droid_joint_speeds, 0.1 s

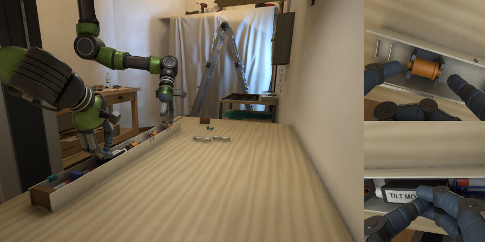R joints 4 -4 82 57 -87 78, 415 -110 49, 0 30 -95, 0 -95 -30, 0, tips 0 0 142, 12 -1 144, -12 -1 144. L joints 20 -7 90 39 -89 80, 402 264 48, 0 1 -100, 22 -97 -1, 24, tips 0 35 145, 12 -34 146, -12 22 98. Torso joints 826. Base. Camera 781 -494 246, -37 90 -22, 93 38 0

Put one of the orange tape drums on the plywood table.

[0.00, 0.00, 0.00, 0.00, 0.00, 0.00, 1.00, 0.000, 0.000, 0.000, 0.000, 0.000, 0.000, 0.000, 0.000, 0.000, -0.01, 0.03, -0.06, 0.00, 0.03, -0.01, 0.81, 0.000, 0.000, 0.000, 0.000, 0.000, 0.000, 0.000, 0.000, 0.000, 0.000, 0.000, 0.000, 0.00]
